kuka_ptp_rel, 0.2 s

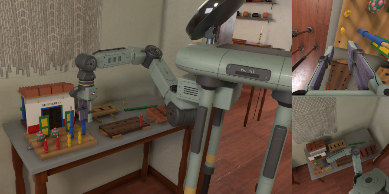R joints 39 119 -80 113 120 -87 172, 607 171 122, 0 0 -100, 99 -11 0, 30. Torso joints 552. Base. Camera -108 941 590, 45 -83 -33, -86 -50 7

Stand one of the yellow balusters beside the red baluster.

PTP_REL {A1 -4.11, A2 0.05, A3 -3.32, A4 -2.03, A5 -0.94, A6 1.67, A7 0.11}
